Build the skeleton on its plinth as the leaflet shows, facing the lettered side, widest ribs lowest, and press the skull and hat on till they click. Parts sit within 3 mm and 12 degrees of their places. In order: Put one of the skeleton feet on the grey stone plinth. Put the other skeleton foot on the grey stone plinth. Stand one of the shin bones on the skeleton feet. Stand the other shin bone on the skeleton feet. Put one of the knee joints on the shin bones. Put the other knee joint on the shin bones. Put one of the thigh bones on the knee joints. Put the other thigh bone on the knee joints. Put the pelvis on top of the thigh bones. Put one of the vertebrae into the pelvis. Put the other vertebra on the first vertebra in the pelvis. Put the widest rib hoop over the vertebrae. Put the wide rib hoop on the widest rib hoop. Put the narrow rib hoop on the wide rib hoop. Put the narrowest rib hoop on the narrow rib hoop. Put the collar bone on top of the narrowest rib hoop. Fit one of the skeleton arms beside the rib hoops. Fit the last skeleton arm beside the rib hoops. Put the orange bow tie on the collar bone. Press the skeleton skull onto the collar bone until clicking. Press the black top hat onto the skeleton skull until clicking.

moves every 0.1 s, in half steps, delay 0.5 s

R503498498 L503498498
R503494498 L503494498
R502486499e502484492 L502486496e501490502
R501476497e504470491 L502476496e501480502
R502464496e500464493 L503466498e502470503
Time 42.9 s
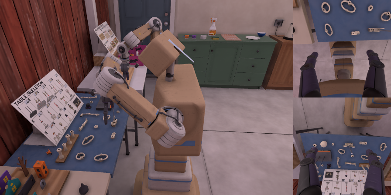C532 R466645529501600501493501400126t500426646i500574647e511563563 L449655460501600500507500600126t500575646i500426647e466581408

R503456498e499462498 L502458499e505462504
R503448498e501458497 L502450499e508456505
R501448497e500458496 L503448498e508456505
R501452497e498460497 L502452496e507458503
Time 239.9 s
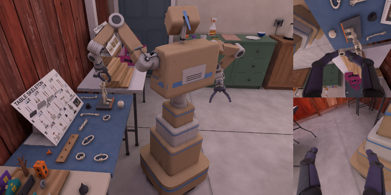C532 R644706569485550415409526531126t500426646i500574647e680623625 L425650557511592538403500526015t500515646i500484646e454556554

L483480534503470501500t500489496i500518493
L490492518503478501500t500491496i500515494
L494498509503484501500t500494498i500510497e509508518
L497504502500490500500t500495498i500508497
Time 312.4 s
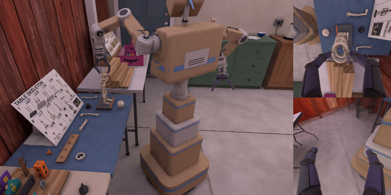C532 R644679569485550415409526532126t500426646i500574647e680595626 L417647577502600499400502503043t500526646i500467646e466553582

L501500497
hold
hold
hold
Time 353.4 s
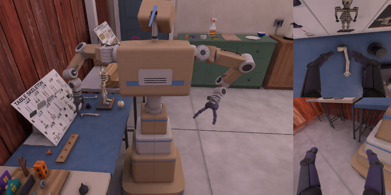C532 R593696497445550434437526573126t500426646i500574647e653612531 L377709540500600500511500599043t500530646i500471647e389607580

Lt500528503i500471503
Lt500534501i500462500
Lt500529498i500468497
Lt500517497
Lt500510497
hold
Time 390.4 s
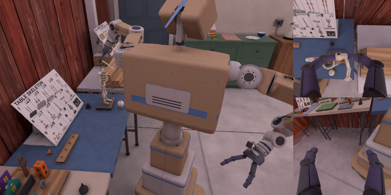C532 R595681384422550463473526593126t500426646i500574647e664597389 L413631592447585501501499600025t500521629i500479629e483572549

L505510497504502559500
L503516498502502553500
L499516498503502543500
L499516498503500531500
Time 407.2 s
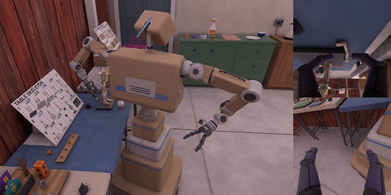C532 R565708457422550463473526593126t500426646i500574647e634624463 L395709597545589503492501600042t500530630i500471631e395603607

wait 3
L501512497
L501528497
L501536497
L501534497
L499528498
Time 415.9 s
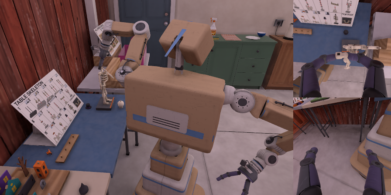C532 R595709383422550464474526593126t500426646i500574647e665624390 L419630557468595501496498600026t500521630i500479630e492564532

hold
R497496499 L497496499
R499486498e500488500 L498486497e500496507
R499472498e499474498 L498472497e500488512
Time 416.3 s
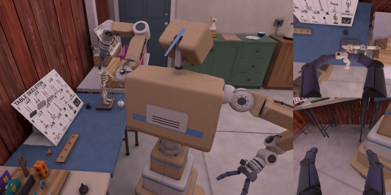C532 R595709384422550464474526593126t500426646i500574647e664624390 L419630558468595500496498600026t500521630i500479630e492564532

R499458498e499462498 L497458499e499476510
R497448499e502450499 L497448499e496468505
R499450498e503452501 L499450498e498466504
R499454498e500456500 L499456498e498468504
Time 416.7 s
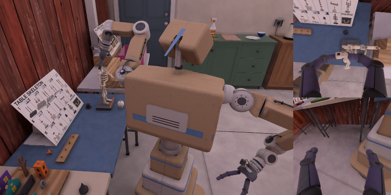C532 R595708384422550464474526593126t500426646i500574647e665624390 L419630558468595500496498600026t500521630i500479630e492564532

R499456498e499460498 L497458499e498468504
R497460499e499464498 L497462499e498470504
R497462499e499464498 L497462499e498470504
R497460499e499464498 L499462498e499470506
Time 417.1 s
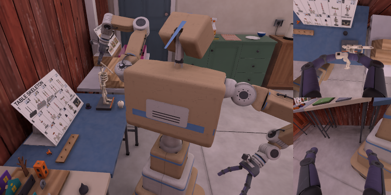C532 R595699384422550463473526593126t500426646i500574647e665615390 L419620558467595500495498600026t500521630i500479630e492559534

R499458498e499462498 L498460497e499470506
R499464498e498468497 L498464497e498474508
R499476498e495480496 L497476499e500484512
R497490499 Le499496510
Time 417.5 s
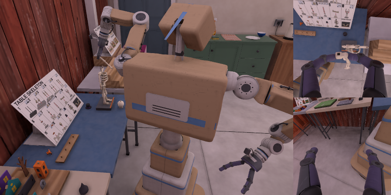C532 R595690384422550464474526593126t500426646i500574647e665606389 L419611558467595500496498600026t500521630i500479630e492552535

hold
hold
hold
hold
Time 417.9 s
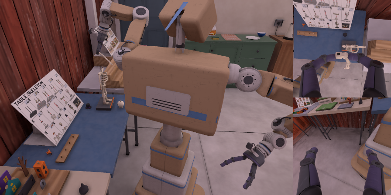C532 R595682384422550463474526593126t500426646i500574647e664598389 L419603558467595500496498600026t500521630i500479630e491546536

L498492508
L498490520e496488493
L500504542500500504500e497488492
L501520563501502509500e502506503
L503534581501502516500i500507497e511534517
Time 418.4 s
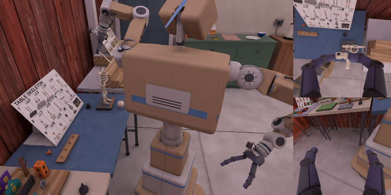C532 R595682384422550463474526593126t500426646i500574647e664597389 L419603558468595500496498600026t500521630i500479630e491545537

L501546589500502526500t500495498i500508496
L497554586501504532500i500509496
L493562582502506537500t500494497i500510495
L486568568502506541500t500493497i500511495
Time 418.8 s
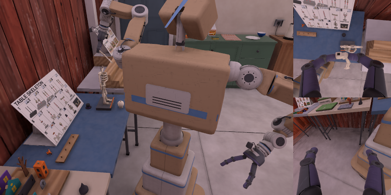C532 R595682384422550464474526593126t500426646i500574647e664597389 L420604565466594500496498600026t500521630i500479630e490544537

L481572557503506546500t500492496i500512494
L480564529501504544500
L483552503501504539500i500512495
L488536489502504529500
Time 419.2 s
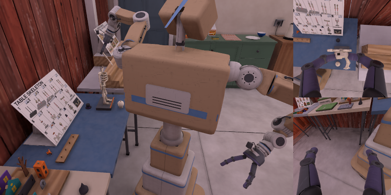C532 R595681384422550464474526593126t500426646i500574647e664597389 L420613582450587500497499600025t500521630i500479630e493554541

L494524487502504522500
L497518492501502516500t500493497i500510496
L498516497499502510500t500496498i500507498
L496512498501500506500i500505498
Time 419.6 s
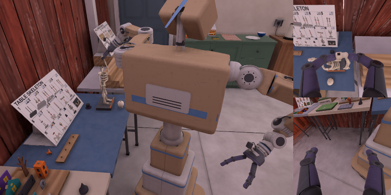C532 R595681384422550463473526593126t500426646i500574647e664597389 L415628594424565501501499600025t500521630i500479629e501581544

L498506497
L499504498
hold
L497498499498500501500
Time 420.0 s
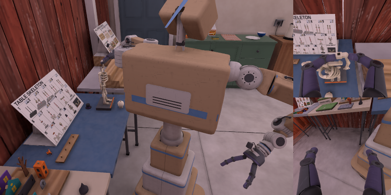C532 R595681384422550463473526593126t500426646i500574647e664597389 L414634592415553504503499600025t500521630i500479630e505591541

hold
hold
hold
hold
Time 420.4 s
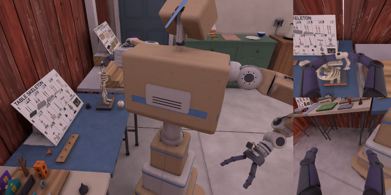C532 R595681384422550463473526593126t500426646i500574647e664597389 L414635592414551504503498600025t500521630i500479630e506592541

L496498498
hold
hold
L498500497
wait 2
L497502499501504502500
L499506498502508503500
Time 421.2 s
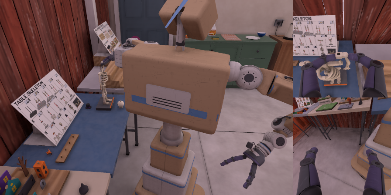C532 R595681384422550463473526593126t500426646i500574647e664597389 L414635592414550503503499600025t500521630i500479630e505592541

L499510498500508504500
L499512498500504504500
L499512498
L499510498
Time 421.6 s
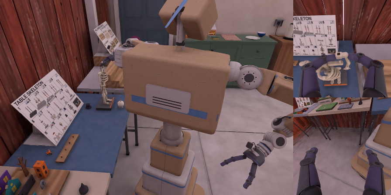C532 R595681384422550463473526593126t500426646i500574647e664597389 L414636592414550505505499600025t500521630i500479630e506593541

L497506499
L497504499
L496504498
L496504498
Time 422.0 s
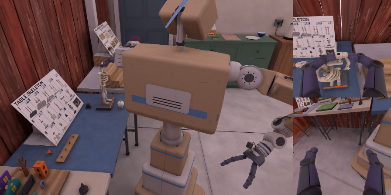C532 R595682384422550463473526593126t500426646i500574647e664597389 L414638592412547508508498600025t500521630i500479630e508597539

L497504499
L499504498
L499504498
hold
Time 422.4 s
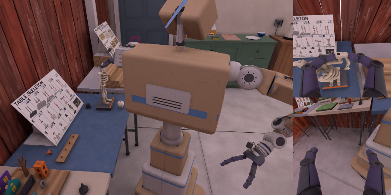C532 R595681384422550463473526593126t500426646i500574647e664597389 L414640592412547508508498600025t500521630i500479630e507598539

L496500498
L496500498
hold
hold
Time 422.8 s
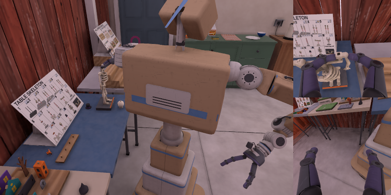C532 R595681384422550463473526593126t500426646i500574647e664597389 L414641592412547508508498600025t500521630i500479630e507598539

L499502498501502497500
L499506498
L497508499
L497506499500502500500
hold
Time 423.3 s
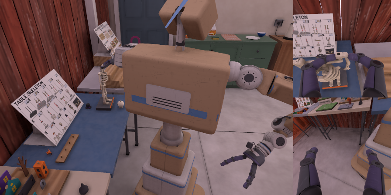C532 R595681384422550463473526593126t500426646i500574647e664597389 L414641592412547508508498600025t500521630i500479630e507599539

hold
hold
Lt500497498i500504499
Lt500499500i500501500
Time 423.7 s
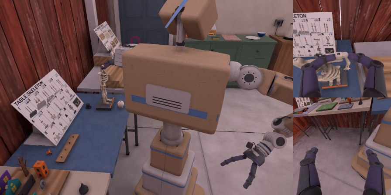C532 R595681384422550463473526593126t500426646i500574647e664597389 L414643592413548509509498600025t500521630i500479630e507599539

Lt500501500i500499500
Lt500503500i500497500
Lt500504500i500496500
hold
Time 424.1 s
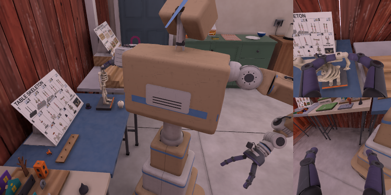C532 R595681384422550463473526593126t500426646i500574647e664597389 L414643592413548510510498599025t500521630i500479630e507600539

Lt500503500i500498500
hold
hold
hold
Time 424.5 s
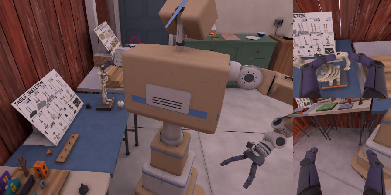C532 R595681384422550463473526593126t500426646i500574647e664597389 L415643592413548510510498599030t500523630i500477630e507600539

L496498498
L496488498
L497476499
L499468498
L497464495
L494456490
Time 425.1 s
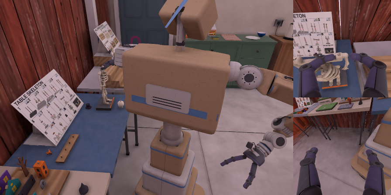C532 R595681384422550463473526593126t500426646i500574647e664597389 L414643592413548510510498599035t500527630i500475630e507600539

L490448480499498498500
L479462454499490494500
L468482433499480487500
L459508419501466478500
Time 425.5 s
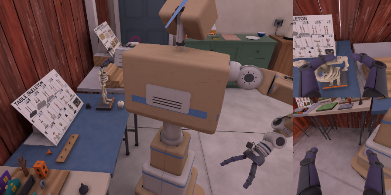C532 R595681384422550463473526593126t500426646i500574647e664597389 L414638592413548510510498599036t500527630i500475630e508598539

L456528414501452476500
L458536413502446477500
L459540412505444478500e427458534
L462542413508444479500
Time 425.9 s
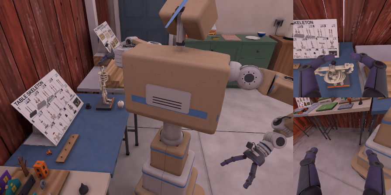C532 R595682384422550463473526593126t500426646i500574647e664597389 L411629585414551505505498600036t500527630i500474630e510593539

L463544415510444478500
L463544415512442481500
L465546411514438482500
L467544410515436483500
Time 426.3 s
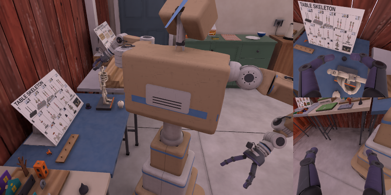C532 R595681384422550464474526593126t500426646i500574647e664597389 L403636566427565478470498595036t500527630i500474630e500586545

L468544411518436487500
L470544410520436490500
L471544412521436492500
L471542412520436494500
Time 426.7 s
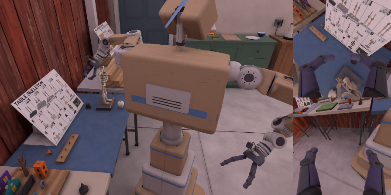C532 R595681384422550464474526593126t500426646i500574647e664597389 L395648544456578456427498569036t500527630i500474630e475577550

L472542409521434496500
L473542408521434499500
L472544407521434503500
L472540409520434506500
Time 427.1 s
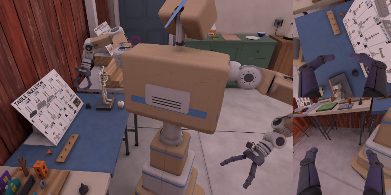C532 R595681384422550464474526593126t500426646i500574647e664597389 L389657526483586453405499532036t500527630i500474630e456574548

L474540405520430509500
L476540404518430510500
L477540406517430513500
L474538405515428517500
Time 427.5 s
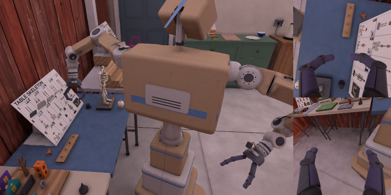C532 R595681384422550464474526593126t500426646i500574647e664597389 L383669504508594466403499476036t500527630i500474630e426573533

L471536408513430518500
L468534407510428520500
L464532409507428519500
L461530411504426521500
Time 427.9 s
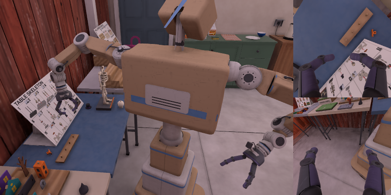C532 R595681384422550464474526593126t500426646i500574647e664597389 L378677486514598484425500434036t500527630i500474630e412576519

L459526412502428522500
L457526416499428522500
L458528425497430521500
L464530438494432520500
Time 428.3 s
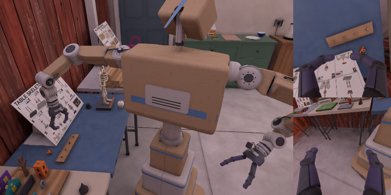C532 R595681384422550464474526593126t500426646i500574647e664597389 L371687464505600499478500402036t500527630i500474630e401589496

L471528457492440517500
L480524475491452513500
L488520489494466509500
L495516496495478508500
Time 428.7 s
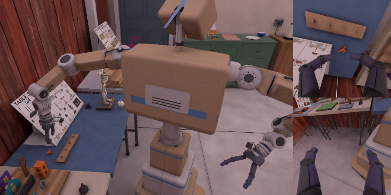C532 R595681384422550464474526593126t500426646i500574647e664597389 L363693447493600498526500404036t500527630i500474630e400594484

L499512498496486505500
L501508502
L501504502
L501502502
